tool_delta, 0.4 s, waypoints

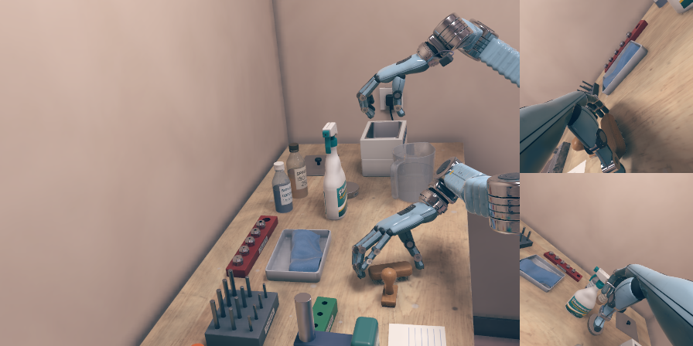R 272 414 1317, 0 100 0, -95 0 32, 58, tips 16 52 128, 25 126 127, 7 126 127, -11 127 123, -27 130 106. L 204 681 1013, 1 95 -31, 100 0 3, 108, tips 16 -23 126, 25 -155 128, 6 -155 127, -11 -156 122, -28 -156 103. Camera 714, -5 38 92, 99 13 0

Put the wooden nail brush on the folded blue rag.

R500500500500500500501t500500500i500500500m500500500r500500500l500500501 L501500502500500500490t500492502i500512500m500512500r500512500l500509503
